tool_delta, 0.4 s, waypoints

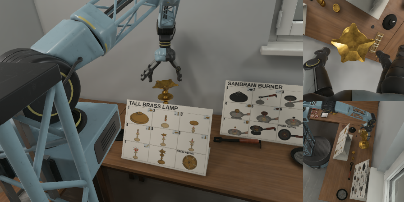R 38 519 1139, -5 100 -8, -100 -6 -3, 142, tips 0 -84 176, 30 125 157, 0 81 178, -30 125 157. Camera 805, -4 50 86, 100 7 0

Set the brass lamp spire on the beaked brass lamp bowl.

R504497498501500504490t500506500i500500500m500494500r500500500
